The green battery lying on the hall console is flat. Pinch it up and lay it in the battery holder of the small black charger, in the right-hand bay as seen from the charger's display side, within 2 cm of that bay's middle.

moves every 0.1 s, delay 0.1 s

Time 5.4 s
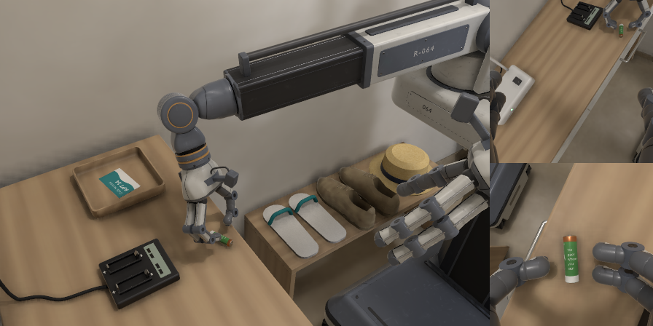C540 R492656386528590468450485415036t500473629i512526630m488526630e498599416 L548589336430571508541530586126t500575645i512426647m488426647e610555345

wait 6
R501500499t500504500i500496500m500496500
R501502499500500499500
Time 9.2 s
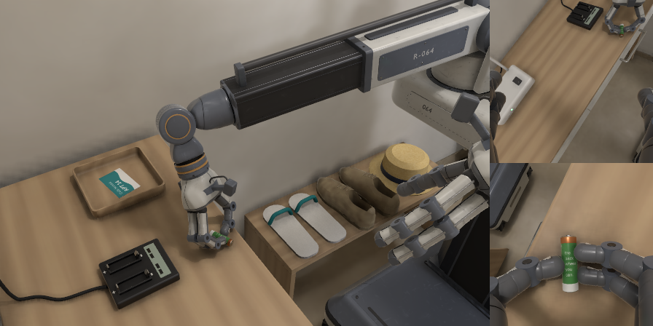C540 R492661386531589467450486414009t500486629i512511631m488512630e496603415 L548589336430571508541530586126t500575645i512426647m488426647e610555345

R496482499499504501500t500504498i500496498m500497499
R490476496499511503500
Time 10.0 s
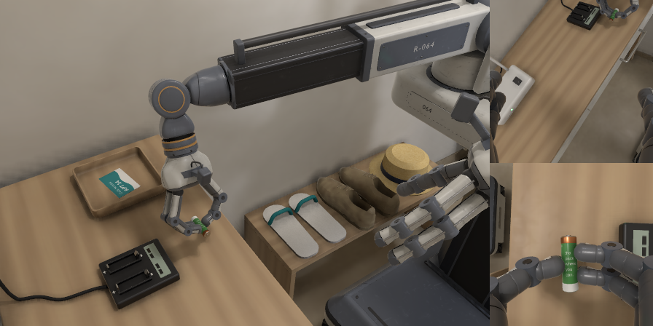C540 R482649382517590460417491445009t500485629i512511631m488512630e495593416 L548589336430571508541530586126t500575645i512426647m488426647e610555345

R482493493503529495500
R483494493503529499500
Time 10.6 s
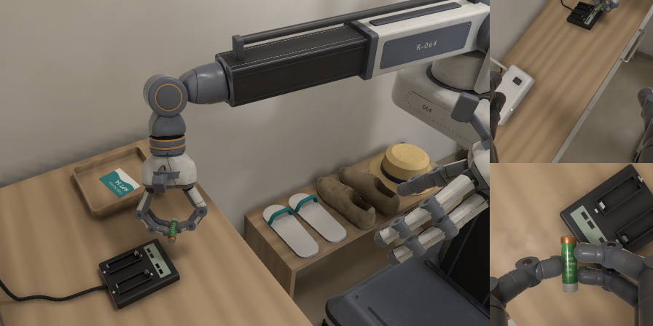C540 R470646377497592461400498505009t500485629i512510631m488511630e495589411 L548589336430571508541530586126t500575645i512426647m488426647e610555345

R485498493504530501500
R485498493504530501500
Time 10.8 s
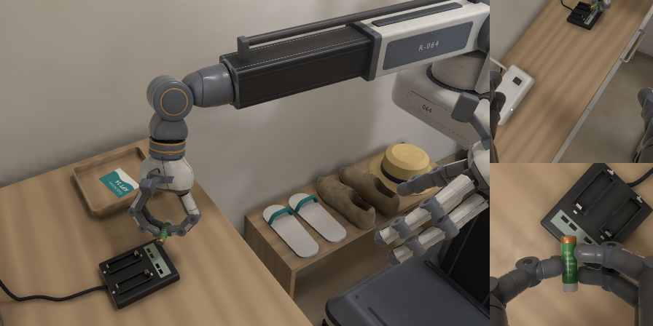C540 R466645376485593466405497532008t500485629i512510631m488511630e497588406 L548589336430571508541530586126t500575645i512426647m488426647e610555345

R485499493503529502500
R484500493501530504500t500505498m500497498
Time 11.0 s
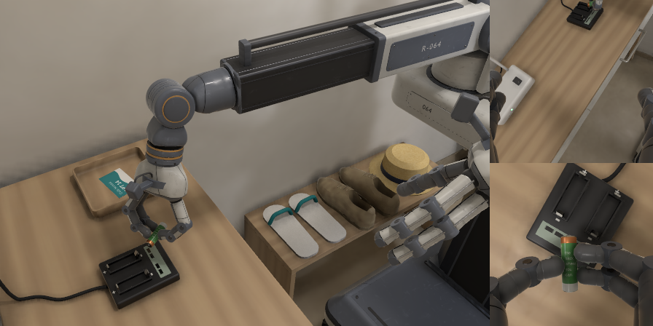C540 R463645375480594471412496547008t500485629i512510631m488511630e497588403 L548589336430571508541530586126t500575645i512426647m488426647e610555345

R484501492500529507500t500504499i500496498
R482503492500525509500t500504498i500495497
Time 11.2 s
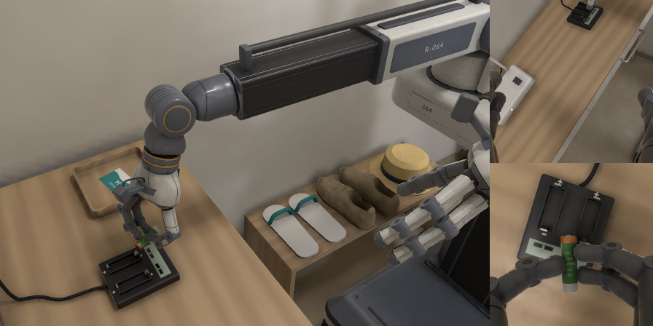C540 R458646373470593479428493569008t500486630i512510631m488511630e499589397 L548589336430571508541530586126t500575645i512426647m488426647e610555345

R482505492500520509500t500505497
R483508493500512506500t500504497
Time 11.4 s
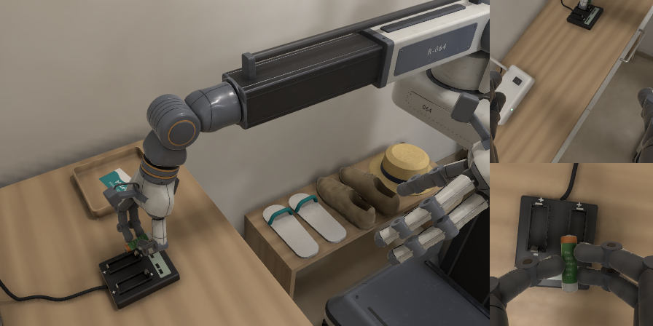C540 R455646371463592483438489578008t500486630i512510631m488511630e499590394 L548589336430571508541530586126t500575645i512426647m488426647e610555345

R487507494500505503500t500504498m500498499
R493504498
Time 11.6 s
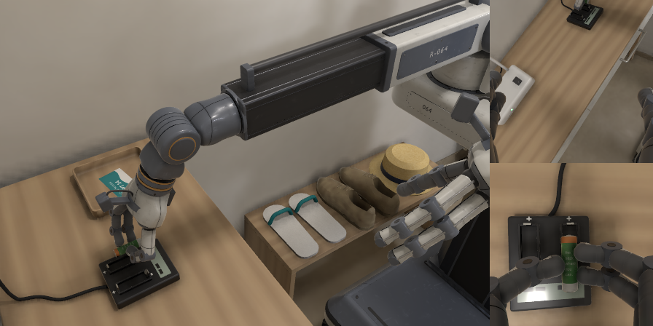C540 R451648370458590487447487584008t500486630i512510631m488511630e498593391 L548589336430571508541530586126t500575645i512426647m488426647e610555345

Ri500496498
hold
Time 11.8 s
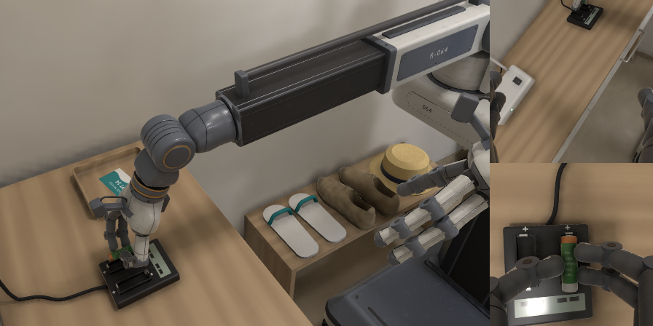C540 R449650369457589488448486584008t500485630i512510631m488511630e497594390 L548589336430571508541530586126t500575645i512426647m488426647e610555345

hold
hold
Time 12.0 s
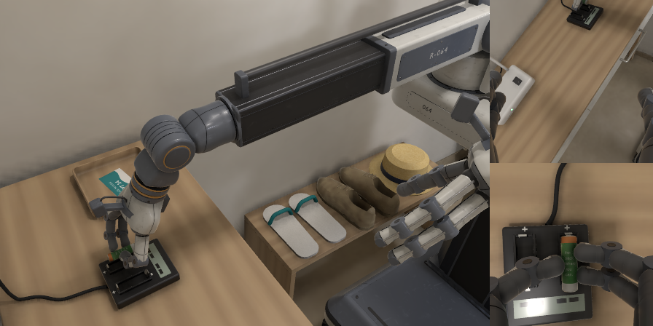C540 R449650369457589488448486584008t500485630i512510631m488511630e497594390 L548589336430571508541530586126t500575645i512426647m488426647e610555345

hold
hold
R501498501
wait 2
R499502501500498501500
R498505501500497501500
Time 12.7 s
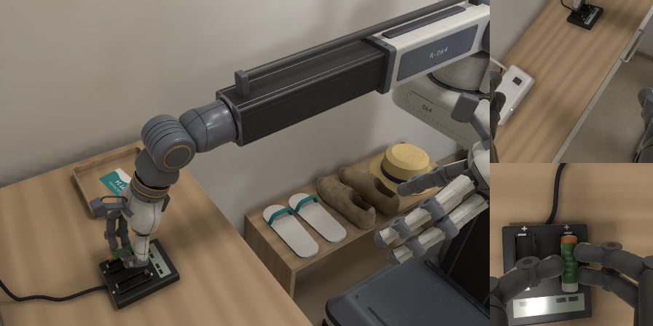C540 R449650369457589488448486584008t500485630i512510631m488511630e497594390 L548589336430571508541530586126t500575645i512426647m488426647e610555345

R499506501500497501500
R500504501
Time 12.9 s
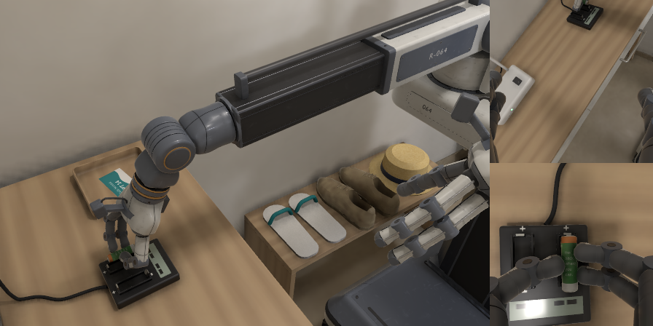C540 R449651370457589487446486583008t500485630i512510631m488511630e497595391 L548589336430571508541530586126t500575645i512426647m488426647e610555345

R500503501
R500503500
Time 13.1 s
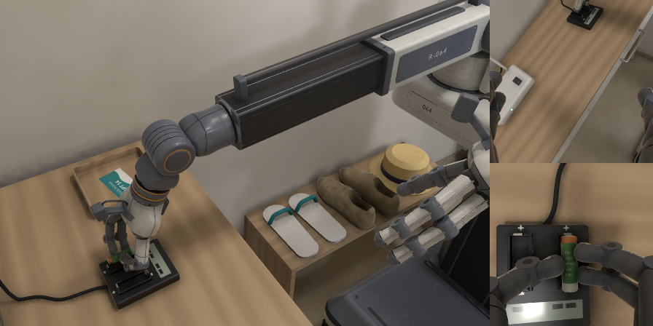C540 R448653370456589486445485582008t500485630i512510631m488511630e496597391 L548589336430571508541530586126t500575645i512426647m488426647e610555345

R501503500
R501503500
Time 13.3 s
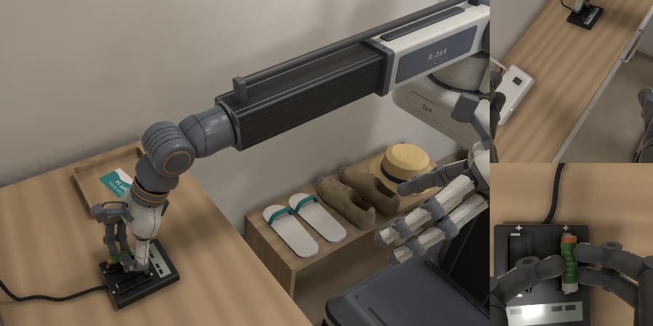C540 R448654370456589486445485582008t500486630i512510631m488511630e496598391 L548589336430571508541530586126t500575645i512426647m488426647e610555345

R501504500
R501504500
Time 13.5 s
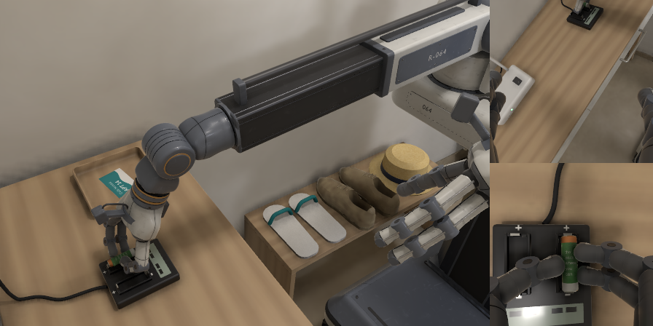C540 R448654370456589486445485582008t500486630i512510631m488511630e496598391 L548589336430571508541530586126t500575645i512426647m488426647e610555345

hold
Ri500495497m500497499
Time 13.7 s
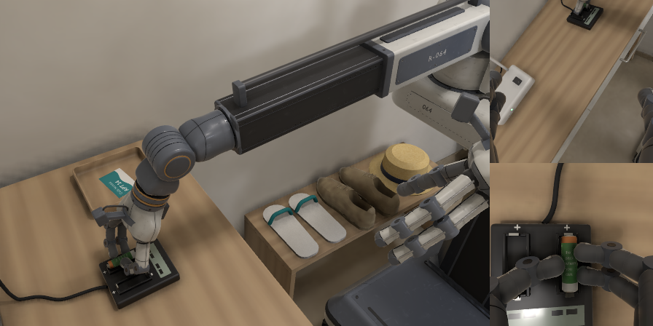C540 R448655369456589486445485582008t500486630i512510631m488511629e496599391 L548589336430571508541530586126t500575645i512426647m488426647e610555345

Rt500505497
Ri500494497m500496499
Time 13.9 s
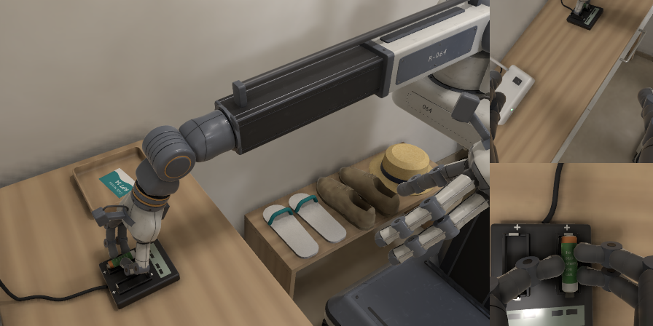C540 R448655369456589486445485582008t500486630i512510631m488511629e496599391 L548589336430571508541530586126t500575645i512426647m488426647e610555345

Rt500504498i500496498m500497499
R500500500t500501499i500498499m500499500
R501498500t500499500i500501500m500501500
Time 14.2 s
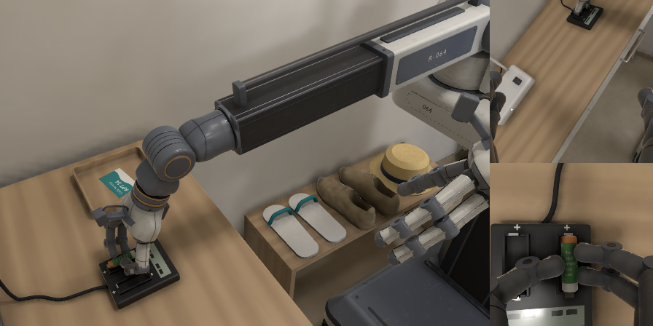C540 R448655369456589486445485582008t500485630i512510631m488511629e496599391 L548589336430571508541530586126t500575645i512426647m488426647e610555345

R501494499t500498500i500502500m500502500
R502489498t500496500i500504500m500504500
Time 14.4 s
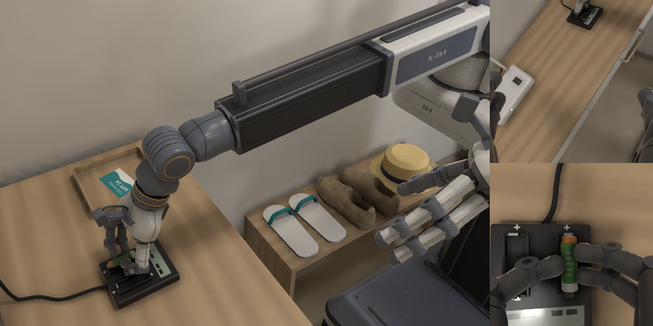C540 R448655369456589486445485582009t500485630i512510631m488511629e496599391 L548589336430571508541530586126t500575645i512426647m488426647e610555345

R504487495t500495500i500505500m500505500
R505489493t500495500i500508500m500507501
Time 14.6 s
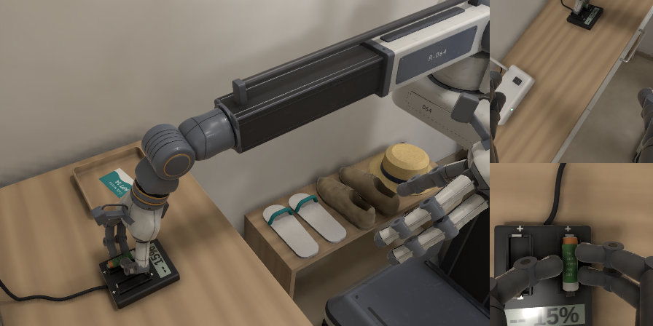C540 R448653369456589486445485582012t500483630i512512631m488513629e496597390 L548589336430571508541530586126t500575645i512426647m488426647e610555345

R505494492i500507500
R505499493
